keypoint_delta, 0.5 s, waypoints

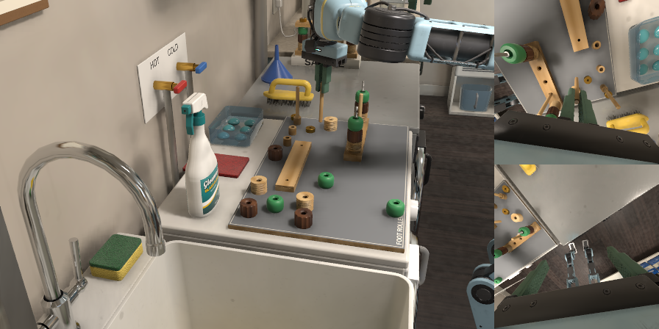R 473 336 1512, 0 100 0, 60 0 80, 110. L 182 502 1326, -1 100 0, -71 -1 70, 9. Base. Camera 1509, -2 48 88, 100 3 0

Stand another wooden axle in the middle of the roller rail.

R500500500 L582513475510501499499500501 B500500500
